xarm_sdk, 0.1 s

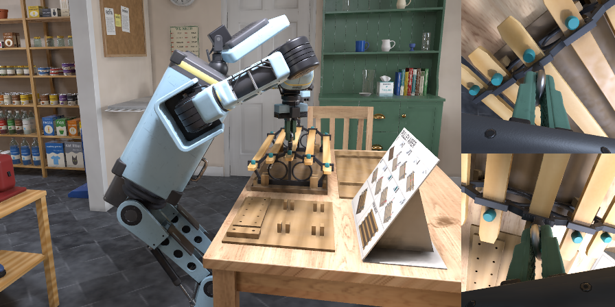R 389 2 956, 0 0 -100, 95 30 0, 8. L 502 551 956, 0 0 -100, 47 -88 0, 8. Base. Camera 198 -1473 1250, -2 97 -23, 100 1 -2
right.set_servo_cartesian([389.3, 2.5, 955.5, 180.0, -0.3, 107.6])
right.set_gripper_position(64)
left.set_servo_cartesian([501.6, 550.6, 955.6, -179.9, -0.1, 28.0])
left.set_gripper_position(58)
base.move(0.0, 0.0, 0.0)

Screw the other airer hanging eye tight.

right.set_servo_cartesian([389.9, 1.9, 954.5, 180.2, 0.4, 110.1])
right.set_gripper_position(368)
left.set_servo_cartesian([501.6, 550.6, 954.7, -179.9, -0.1, 6.0])
left.set_gripper_position(368)
base.move(0.0, -0.1, 0.0)
